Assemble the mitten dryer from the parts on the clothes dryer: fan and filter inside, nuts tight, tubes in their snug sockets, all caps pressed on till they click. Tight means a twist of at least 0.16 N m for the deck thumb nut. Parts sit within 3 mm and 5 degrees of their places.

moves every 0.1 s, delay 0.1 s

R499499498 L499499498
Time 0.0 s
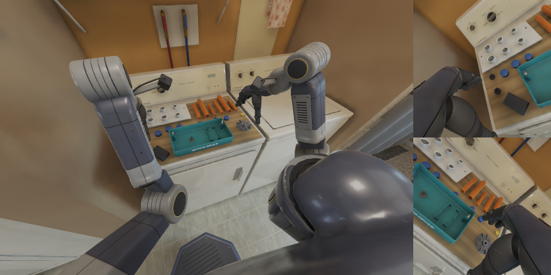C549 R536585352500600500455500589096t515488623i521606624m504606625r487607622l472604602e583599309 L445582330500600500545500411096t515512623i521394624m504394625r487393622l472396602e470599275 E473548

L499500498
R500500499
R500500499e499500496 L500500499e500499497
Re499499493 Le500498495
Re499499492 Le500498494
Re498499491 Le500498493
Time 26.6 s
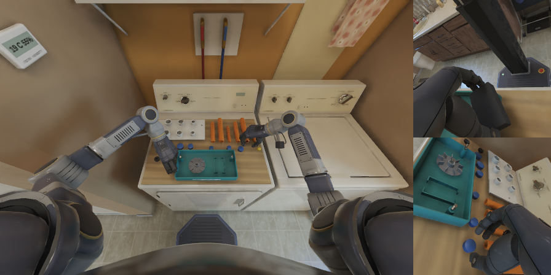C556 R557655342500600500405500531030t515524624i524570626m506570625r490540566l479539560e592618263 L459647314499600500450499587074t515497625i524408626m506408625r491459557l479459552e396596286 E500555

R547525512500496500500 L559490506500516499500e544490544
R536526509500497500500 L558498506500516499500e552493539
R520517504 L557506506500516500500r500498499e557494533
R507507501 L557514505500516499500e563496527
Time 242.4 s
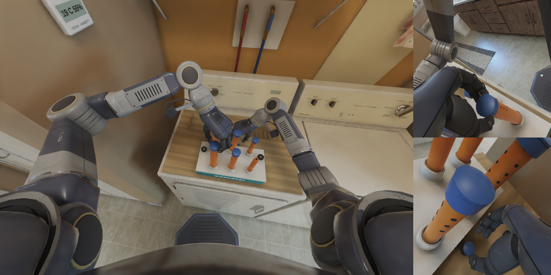C556 R538651344500600500400500491036t515521624i524572626m507572625r490540566l479539560e585614278 L505606311500600500423500564029t515476624i524430625m506434625r490457556l478458551e415569309 E500555

R499508499 L499498499t500501500i500498500m500498500
R499516500 L499497499t500502500i500498500m500497500
R500519499 L499492499t500503500i500497500m500496500e501493501
R500517499 L498483500500498500500t500506500i500495500m500492500r500501502l500501501e500488501
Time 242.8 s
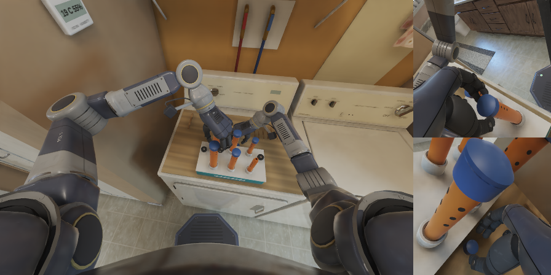C556 R538657344500600500400500491036t515521624i524573626m507572625r490540566l479539560e584616277 L505604311500600500423500564035t515479624i524427626m506430625r490457556l478458551e415567308 E500555

R500512499 L492479503500492500500t500504500i500496500r500503503l501503503e489490496
R499505498 L482481509500484500500r500502506l500501504e478491490
Rt500507500i500491500m500492500 L473487515500475500500m501499500r500501504l500501503e466492482
R499500499t500501500i500498500m500499500 L466494519500468500500r500500503l501501506e460494475
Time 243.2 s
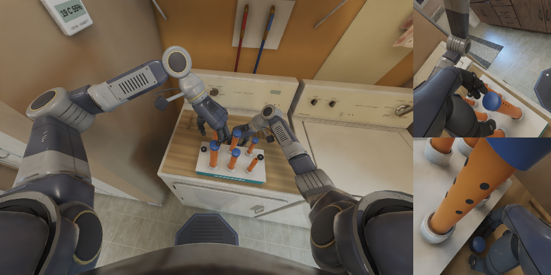C556 R538660344500600500400500491033t515523624i524570626m507570625r490540566l479539560e583616277 L497597315500600500410500544044t515483624i524423626m506424625r490460561l478460554e405563304 E500555

Rt500509499i500495499m500496499r500500499l500500499 L462499521500465500500r500500502e457496469
R499500499t500503500i500494499m500495500r499500500l501500500 L462500521500464500500r500500502e462495468
Ri500495500m500496500 L463500522501464500500r500500502l500500501e466493467
Rt500497501i500499501m500496501 L464499522501464500500r500500502e473490469
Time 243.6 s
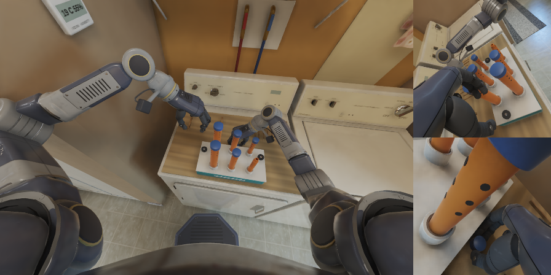C556 R538660344500600500400500491022t515527624i524564625m507564625r490540566l479539560e584616277 L481596325500600500400500490045t515483624i524423626m507424625r490460564l479461559e389560290 E500555

R501496499t500504499i500499499m500499499 L464505522500464500500r500500502e477489470
R500491499t501510497i499496498m500497498r500500497l500500497 L464515522500464500500
R500479499t501511497i499494498m499496498 L465524521500466500500
R500466499t501510498i499494499m499495499r500500497 L469531518500470500500
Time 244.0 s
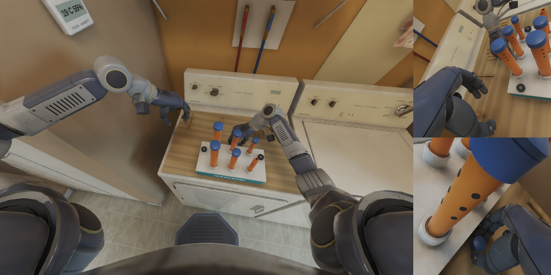C556 R538656344500600500400500491019t515529623i524564625m506563624r490540564l479539557e584615278 L465603336500600500420500440045t515483624i524423626m507424625r490460566l479461559e379557277 E500555

R500455499t500512497i499492498m500493498r500500497l501501497 L478528513500477500500e493501489
R500448499t501514497i499492498 L488516506501487501500
R501446499r500500497l501501498 L495507502501495501500
R501446499t501517495i499491497m499492497r500501497l500500498e509479519
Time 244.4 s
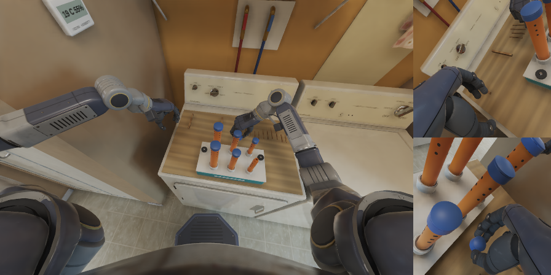C556 R538635344500600501400500491018t515529624i524563625m507562625r490540560l479540555e587610282 L459612340500600500436500423045t515483624i524423626m507424625r490460566l479461559e378558274 E500555

R501446495499503500500t501519494i498490497l500500498e510479515
R502446489499508500500t502520493i498489496m499490496r500501498l500500498e511482508 L501499499500500500500
R503446478500516500500t502521493i498488497r500501498l500501498e520482497 L501499498
R505447465500525500500m500490496e533481483
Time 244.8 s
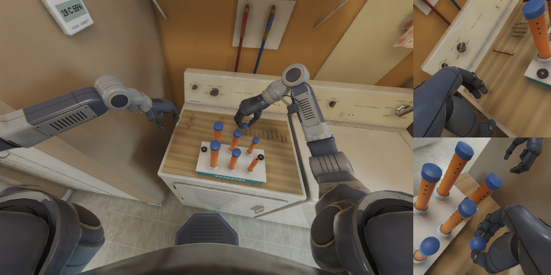C556 R539610339500600500400500504017t515530624i524563625m505562625r490541557l478541552e594601285 L459611340500600500436500423045t515483624i524423626m507424625r490460566l479461559e378558274 E500555

R507457455500532500500i498488496r500501499l500501499e532489473
R508475451499535500500e522504468
R507500451499536501500t502519494i498489496m500491496r500501499e511520460
R507525453499536500500e502536446
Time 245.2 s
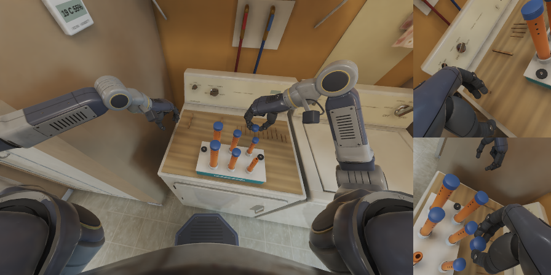C556 R542599319501600501415500553017t515530624i523562625m506562625r490542556l478542551e604602271 L459611340500600500436500423045t515483624i524423626m507424625r490460566l479461559e377558274 E500555

R506536458499532500500e496534439
R504534466500525500500e489530443
R502524477500516500500t501519494i499490497m500492497r499501500e485524460
R500512489e490512482
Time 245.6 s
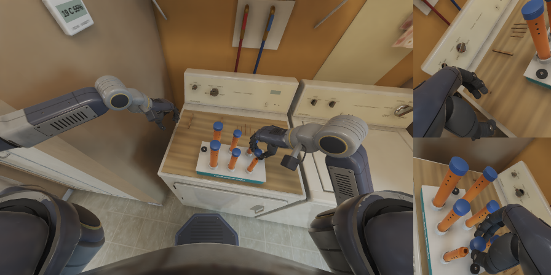C556 R544613305500600500441500581017t515530624i523562625m506562625r490542556l478542551e600616247 L459611340500600500436500423045t515483624i524423626m507424625r490460566l479461559e378558275 E500555

R500504497500501500500
Rt501518495
hold
hold
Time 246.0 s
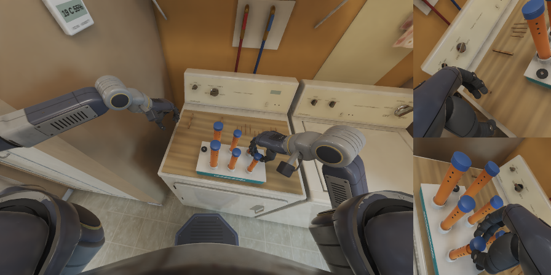C556 R544615304500600500442500582017t515530624i524562625m506562625r489543556l478542551e599617245 L459611340500600500436500423045t515483624i524423626m507424625r490460566l479461559e378558274 E500555

Rt502517495i498491497
Rt502516495m500493497
Ri498492497
R501500499t502515495
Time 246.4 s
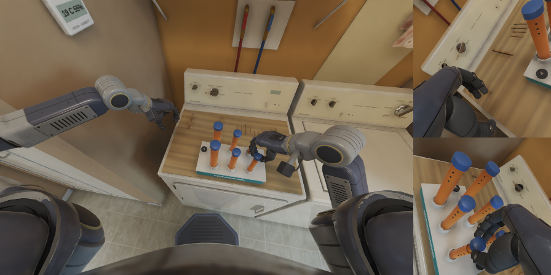C556 R544615304500600500442500582018t515529624i524563625m507562625r489543556l478542551e599617245 L459611340500600500436500423045t515483624i524423626m507424625r490460566l479461559e378558275 E500555

hold
Rt501517495i499491497
R500500499t501519494i499490497m499492497
Rt502520494i499489497m499491497
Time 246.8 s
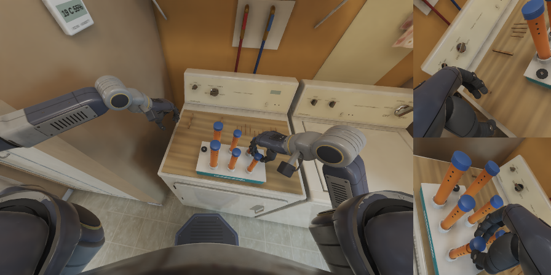C556 R544615304500600500442500582018t515530624i524563625m506562625r489543556l478542551e599617245 L459611340500600500436500423045t515483624i524423626m507424625r490460566l479461559e378558275 E500555

R500500499
R501502499t502519494m500491496
R501504498t502518494
R500504498t502517495i498491497m500492497
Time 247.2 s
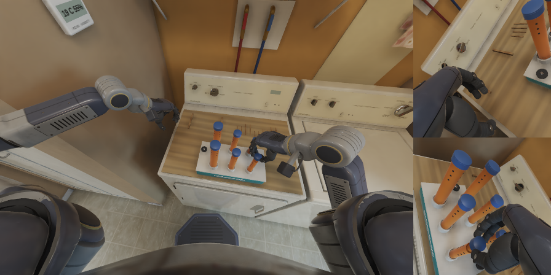C556 R544616304500600500442500582017t515530624i525562625m506562625r489543556l478542551e598618243 L459611340500600500436500423045t515483624i524423626m507424625r490460566l479461559e378558274 E500555

R500504499t501516495
R500505499
R500506499499500500500t501515496m499493497
R501505499
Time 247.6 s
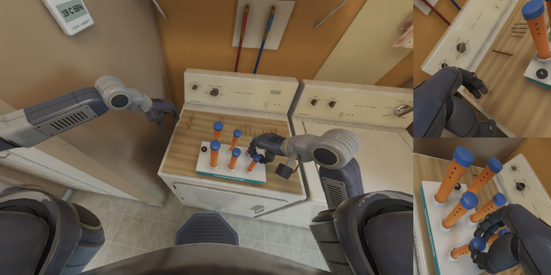C556 R544618304500600500442500582017t515530624i524562625m506562625r489543556l478542551e596620241 L459611340500600500436500423045t515483624i524423626m507424625r490460566l479461559e378558275 E500555

R501506498i498492497
R500506499
R500505499
R500505499t502517495i498491497
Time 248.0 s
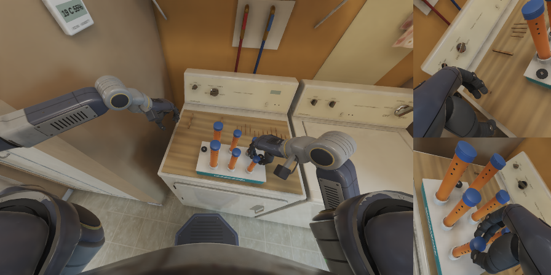C556 R544620304500600499442500582018t515529624i524562625m506561625r489543556l478542551e594621239 L459611340500600500436500423045t515483624i524423626m507424625r490460566l479461559e378558275 E500555

R500505499
Rt502519494m500493497
R501500499500500500500t502520493i499490497m500492497
hold
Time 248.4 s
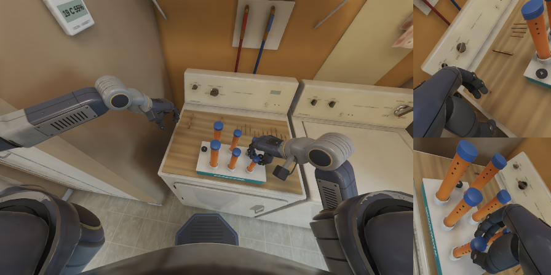C556 R544621305500600500442500582017t515530624i523562625m506561624r489543556l478542551e594622239 L459611340500600500436500423045t515483624i524423626m507424625r490460566l479461559e378558275 E500555

hold
hold
hold
hold
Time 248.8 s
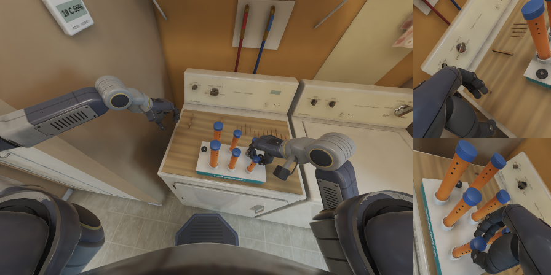C556 R544621304500600500442500582017t515530624i524562625m506561625r489543556l478542551e593622238 L459611340500600500436500423045t515483624i524423626m507424625r490460566l479461559e378558275 E500555

R500500499t501518494m500492497
R500499499t501508498i499496499m500497499
R500498499t500499500i500501500m500501500
R501496499t500498500i500502500m500502500
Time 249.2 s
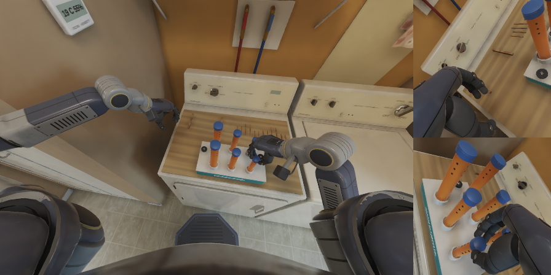C556 R544620304500600500442500582019t515529624i524563625m506562625r489543556l478542551e594621239 L459611340500600500436500423045t515483624i524423626m507424625r490460566l479461559e378558275 E500555

R506488500500501500500t500498500i500503500m500503500
R513481501500502500500t500497500i500504500m500504500
R528481505500504500500t500495500i500505500m500506500r500499502l500499501
R542485509500506500500t500496500i500504500r500500504l501498505
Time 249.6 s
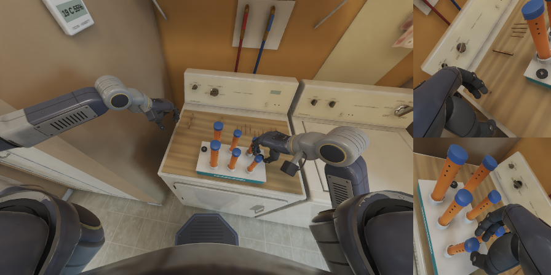C556 R551614306500600500445500583028t515525624i524568625m506567625r489543557l478541551e599617242 L459611340500600500436500423045t515483624i524423626m507424625r490460566l479461559e378558275 E500555

R552491511500507500500t500498500r500499504l500499504
R556497512500508500500m501502500r501497504l500499502
R557500512500509499500r501498504l501498503e507492488
R556500512500508499500r500498503e510490491
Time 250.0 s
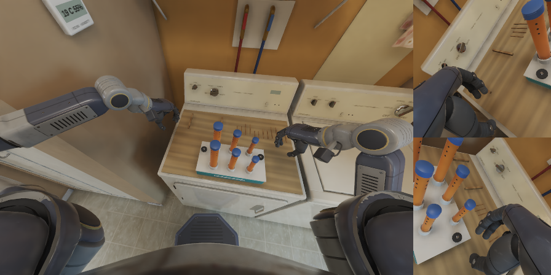C556 R574611311500600500456500590033t515523624i524570625m506571625r490540562l478539556e602614237 L459611340500600500436500423045t515483624i524423626m507424625r490460566l479461559e378558275 E500555

R553500512500507499500r500500502e509490495
R548500510500507500500r500500502l500500501e508491498
R534499507500505500500l500501501
R519499503500503499500
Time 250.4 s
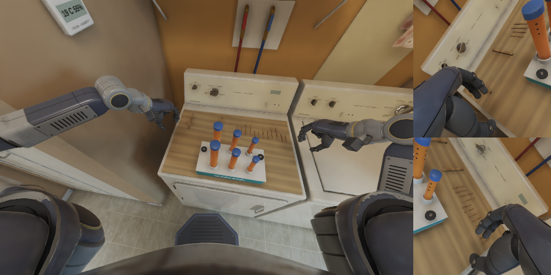C556 R595611316499600499464501593033t515523624i524570625m507571625r490540565l479538558e606610235 L459611340500600500436500423045t515483624i524423626m507424625r490460566l479461559e377558275 E500555

R507499500r500501501l500501501
hold
hold
R499500499
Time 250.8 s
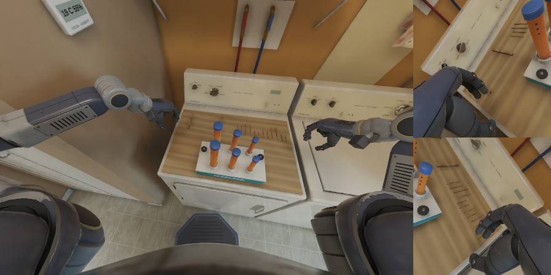C556 R597611316500600499465501594033t515523624i524570625m507571625r490540566l479539559e606610235 L459611340500600500436500423045t515483624i524423626m507424625r490460566l479461559e378558275 E500555

hold
hold
hold
hold
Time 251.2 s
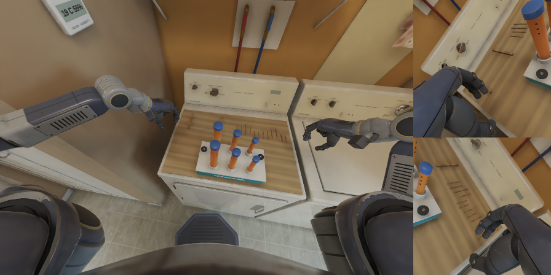C556 R597611317500600499465501594033t515523624i524570625m507571625r490540566l478539559e606610235 L459611340500600500436500423045t515483624i524423626m507424625r490460566l479461559e377558275 E500555

hold
hold
hold
hold
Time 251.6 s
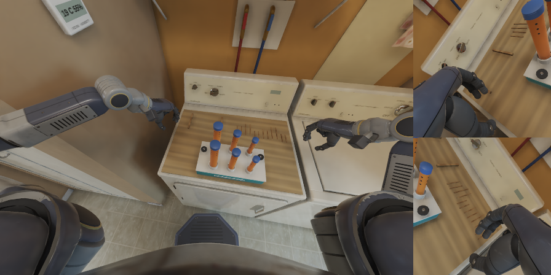C556 R597611317500600499465501594033t515523624i524570625m507571625r490540566l479539559e606610235 L459611340500600500436500423045t515483624i524423626m507424625r490460566l479461559e378558275 E500555

done
